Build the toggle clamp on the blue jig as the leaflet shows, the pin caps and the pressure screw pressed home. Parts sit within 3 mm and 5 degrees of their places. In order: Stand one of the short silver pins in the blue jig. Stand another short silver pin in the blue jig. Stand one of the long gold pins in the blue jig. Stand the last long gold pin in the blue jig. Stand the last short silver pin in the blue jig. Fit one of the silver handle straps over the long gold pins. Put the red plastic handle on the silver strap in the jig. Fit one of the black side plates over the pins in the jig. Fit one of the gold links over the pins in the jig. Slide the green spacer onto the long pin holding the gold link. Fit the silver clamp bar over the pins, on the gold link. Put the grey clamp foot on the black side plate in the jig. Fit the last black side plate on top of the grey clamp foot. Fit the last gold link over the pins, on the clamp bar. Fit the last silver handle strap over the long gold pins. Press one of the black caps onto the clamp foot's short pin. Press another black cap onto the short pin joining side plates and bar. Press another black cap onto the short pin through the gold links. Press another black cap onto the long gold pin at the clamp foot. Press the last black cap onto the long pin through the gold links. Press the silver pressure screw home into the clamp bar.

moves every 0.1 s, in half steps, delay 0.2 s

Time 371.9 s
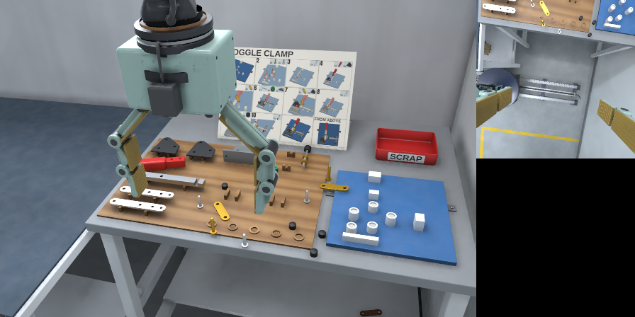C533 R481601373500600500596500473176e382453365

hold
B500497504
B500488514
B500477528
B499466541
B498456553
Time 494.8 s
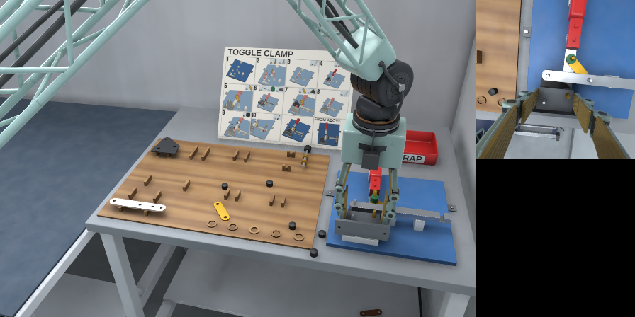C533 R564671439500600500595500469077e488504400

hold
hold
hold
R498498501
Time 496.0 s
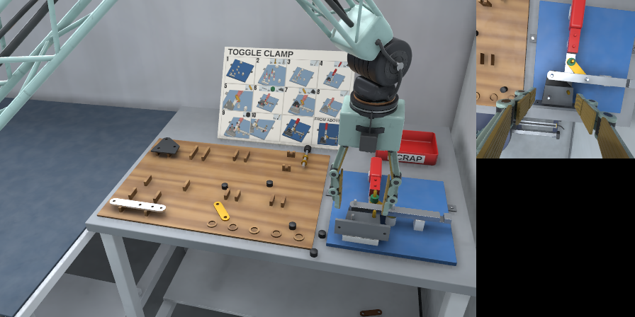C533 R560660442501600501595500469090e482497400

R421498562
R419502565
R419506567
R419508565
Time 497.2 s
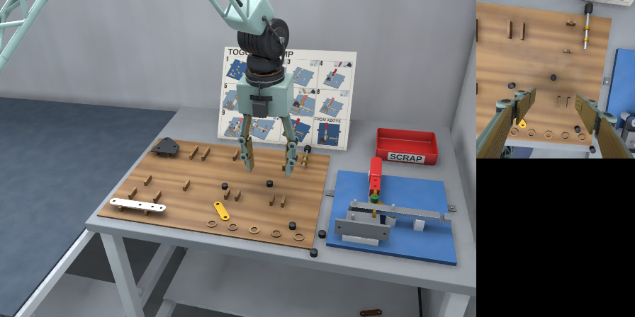C533 R508662486502600500595498469090e453490429

R418506563502498504500
R417508566
R417508566
R419506565
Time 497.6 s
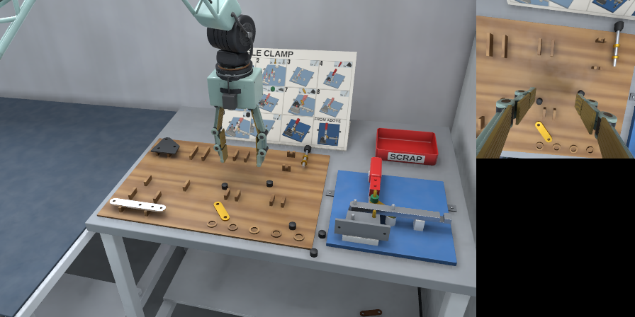C533 R490664501501600500595499470090e442491439

R419506565
R419508567
R418508568
R417508566
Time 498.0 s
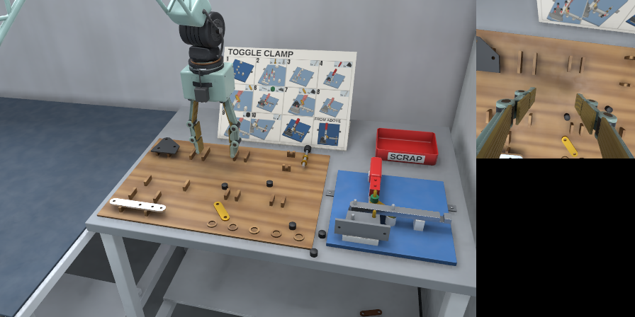C533 R472665516501600499595499470090e431493448

R417508566
R419506567
R424508563
R432510556
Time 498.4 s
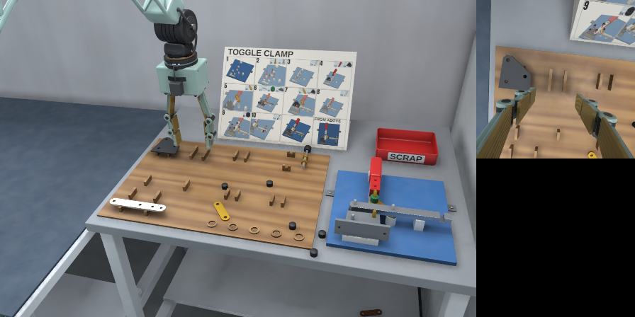C533 R453667531501600499595499470090e420497457

R441512547
R451510540
R462514530
R471516523
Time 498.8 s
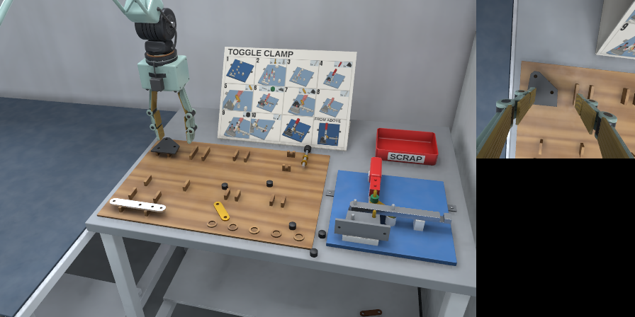C533 R440669542501600499595499470090e412501464

R482514513
R490510507
R497506504
hold
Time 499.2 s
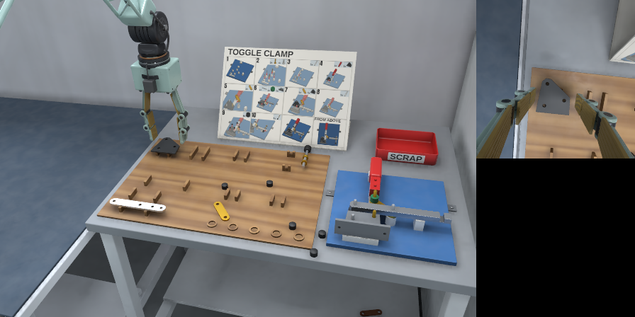C533 R435672546501600500595499470090e410504467

hold
hold
R500510500
R500518500
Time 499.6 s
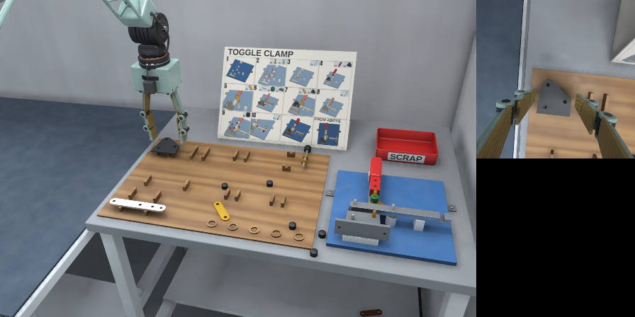C533 R435673546500600500595500470090e410504467

R500518500
R500512500
R500506500
hold
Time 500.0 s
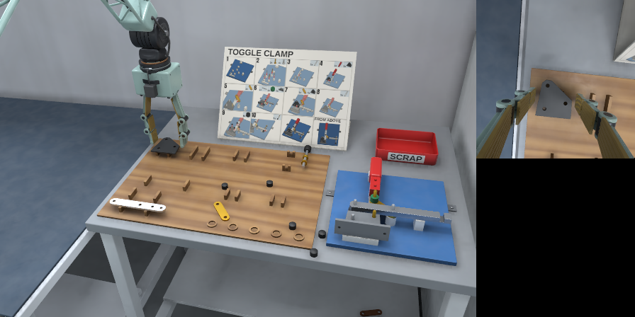C533 R435676546500600500595500470090e410506468

hold
R500500500500500500460
R500502500498500501460
R500500500498500501460
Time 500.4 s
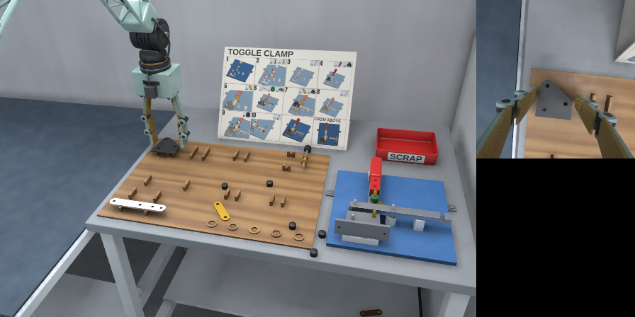C533 R435676546500600500595500470090e410506468

R500500500500500500460
R500500500502500499490
R500500500500500500490
R502492499500500500490
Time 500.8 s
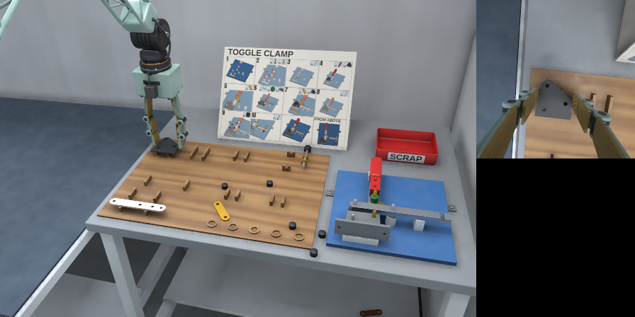C533 R435677546500600500595500470076e411506468

R507480496
R521470485
R542472468
R562476454
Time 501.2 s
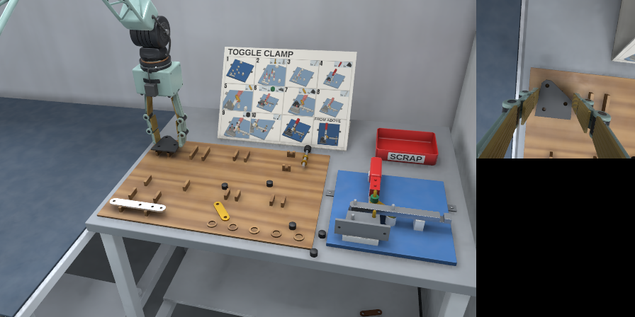C533 R438673544500600500595500470076e411504466

R577478444
R584484436
R586490435
R586490435
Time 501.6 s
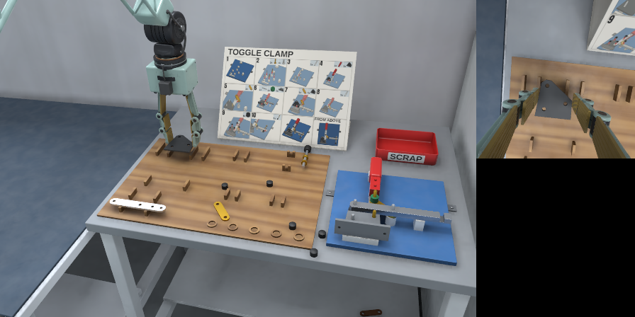C533 R453669532499600501595501470076e421498457

R585490437
R586490435
R586490435
R586490435
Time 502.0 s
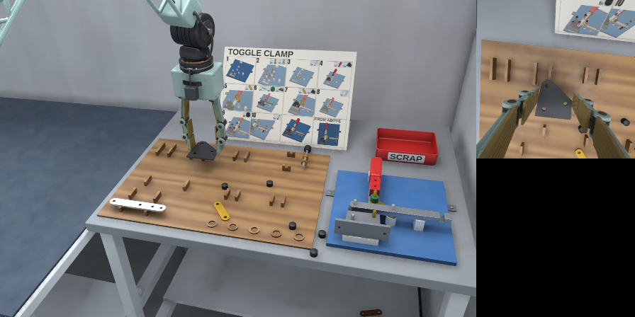C533 R472667517499600501595501470076e433494448

R586492435
R586492435
R586492435
R586490435
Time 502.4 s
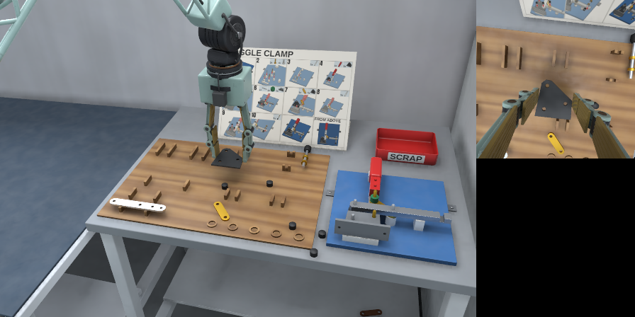C533 R491665503499600501595501470076e444493439

R587492437
R585492437
R584492436
R586490435
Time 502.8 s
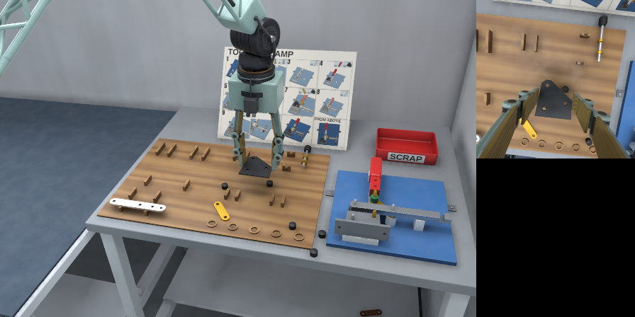C533 R510663488499600501595501470076e455492429

R587490437
R587492437
R586492435
R586492435
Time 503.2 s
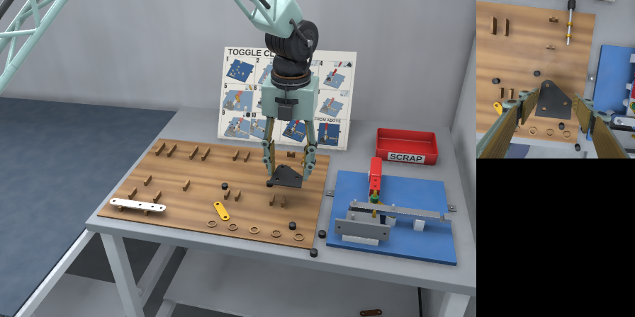C533 R529661473499600501595501470076e466494419

R587490437
R583492438
R580494440
R570498447
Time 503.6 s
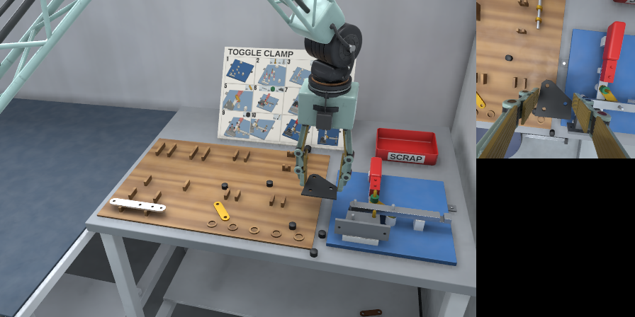C533 R548660459499600501595502470076e476496410

R561498456
R549502464
R537506470
R526510480
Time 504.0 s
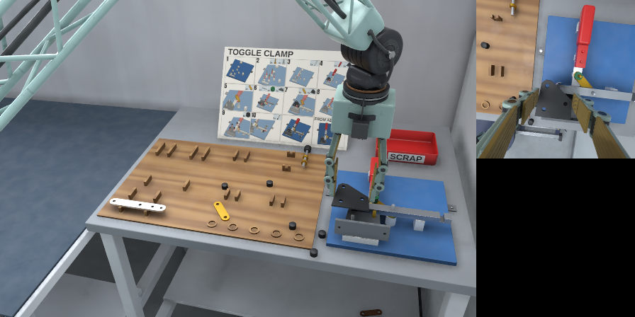C533 R562660448499600501595501470076e483500403

R515510490
R507508496
hold
hold
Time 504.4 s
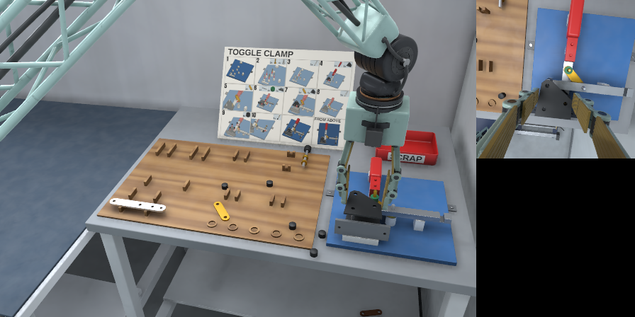C533 R566662445499600500595501470076e486502402

hold
hold
hold
R499502498
R499504498
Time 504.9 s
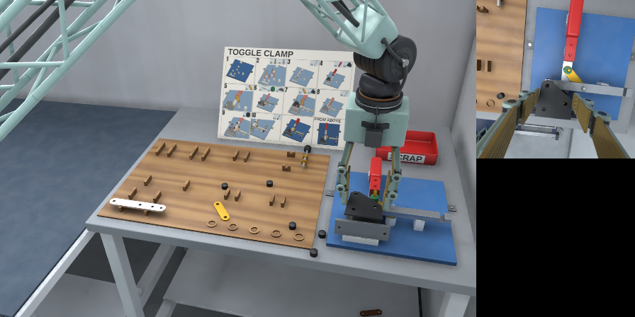C533 R566662445500600500595500470076e485502402

R500506500
R500508500
R500510500
R500508500
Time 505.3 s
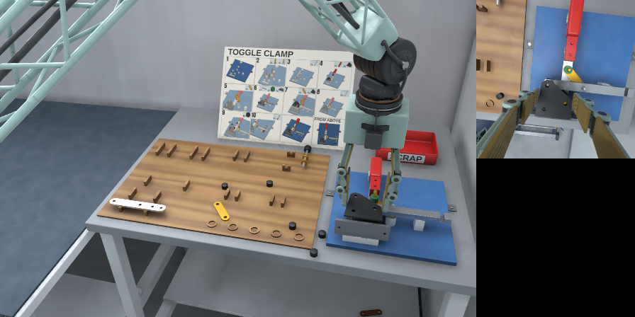C533 R566664445500600500595500470076e486503402

R500508500
R500510500
R500510500
R500508500
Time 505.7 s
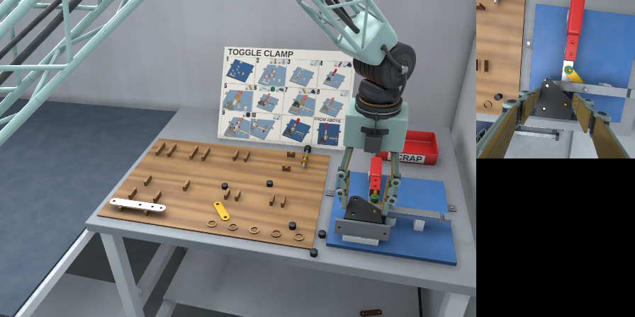C533 R566666445500600500595500470076e487504403

R500508500
R500508500
R500504500
hold
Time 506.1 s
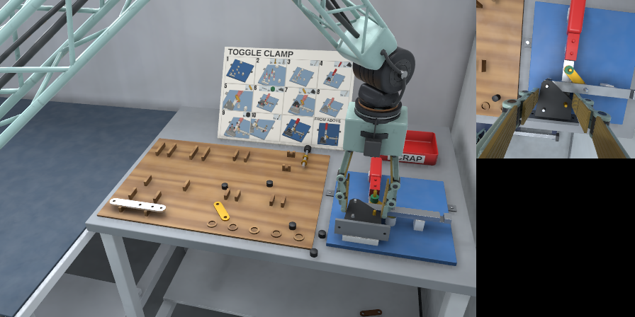C533 R566668445500600500595500470076e487506403

hold
R500502500500500500510
hold
hold
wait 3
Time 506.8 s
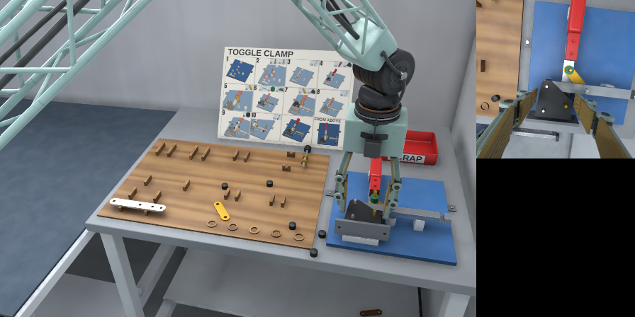C533 R566668445500600500595500470087e488506403

R500492500
R500478500
R496468500
R490468503
R474474506500498500460
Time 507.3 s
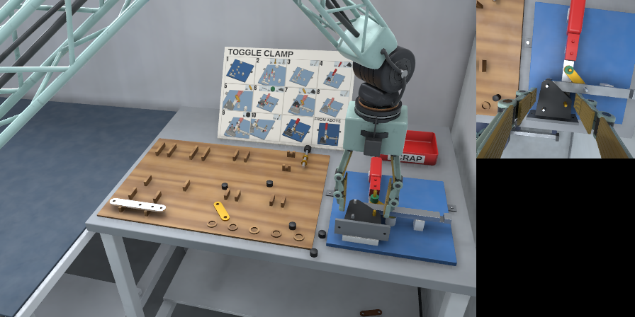C533 R566665445500600500595500470087e486503402

R452482511498494501460
R428494516498488501460
R411504522500480500460
R402510522501476502460
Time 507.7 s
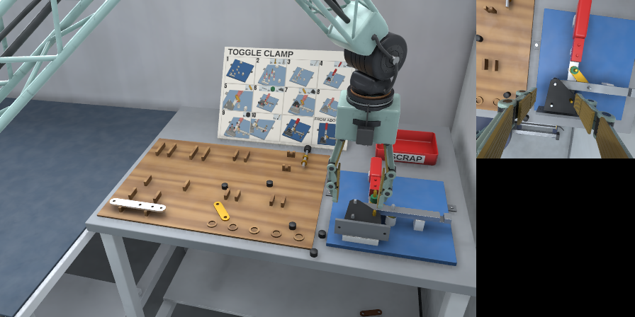C533 R558660447500600500596500473078e479496404

R398514524499474503472
R400518523499474503500
R397516522499474503500
R397516522500474504500
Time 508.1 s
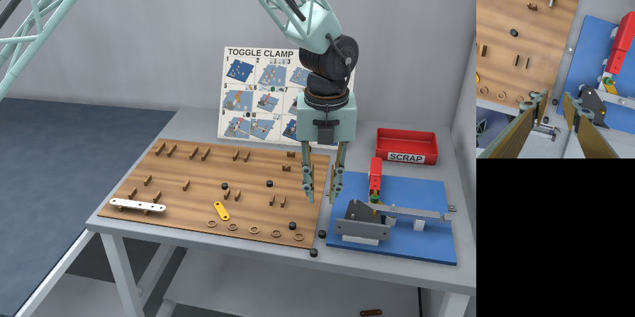C533 R536663452501600500600499492029e469489409

R400518523500474504500
R400518523499472503500
R397516522499472503500
R402518522500474504500
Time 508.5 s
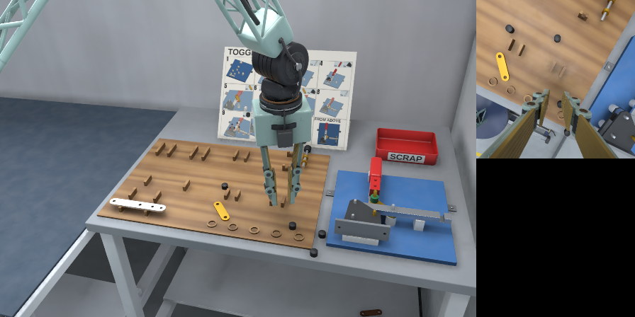C533 R513667458501600500599499512029e459485416

R410518521500478504500
R421518517500480504500
R432518516500484504500
R445518512500490504500
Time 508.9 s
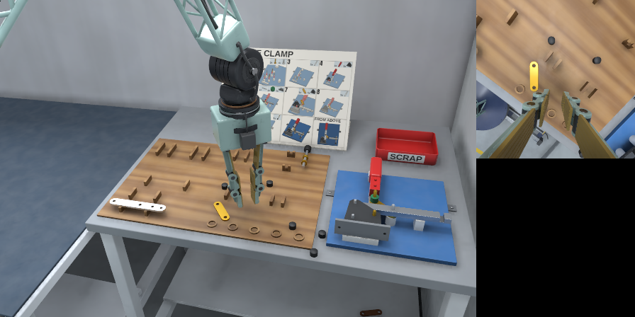C533 R492671463501600500595499531029e450483423

R458518510502494504500
R471516505
R486514503
R495510503
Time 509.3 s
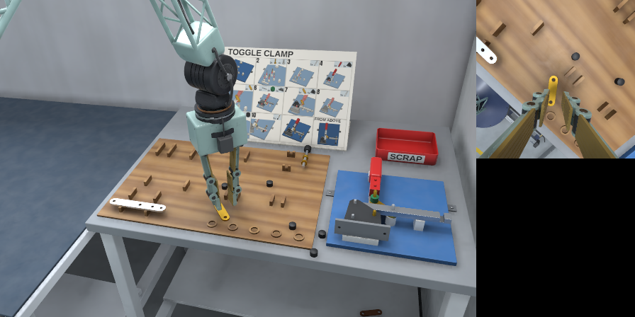C533 R481675465501600500593500538029e446484427

hold
hold
hold
R500510500500498500500
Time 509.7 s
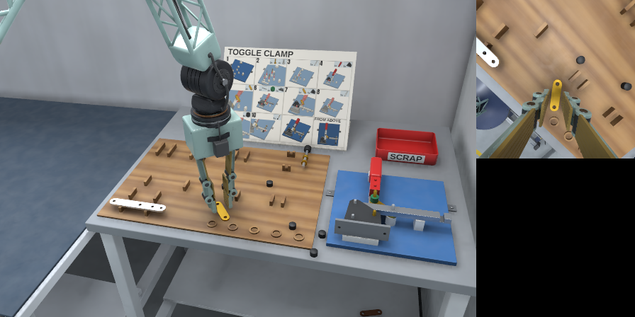C533 R480676466500600500593500538029e447485428

R500520500
R500520500
R500512500
hold
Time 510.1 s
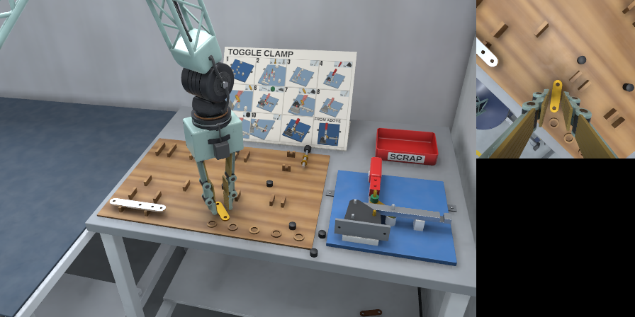C533 R480679466499600500592501539029e448487430

R501502502
R500500500
R500502500500500500471
hold
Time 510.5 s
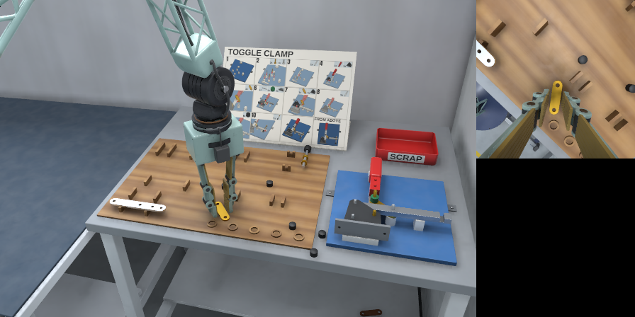C533 R480680466500600500592500538029e449488430

hold
R500500500
R500492500
R502480499
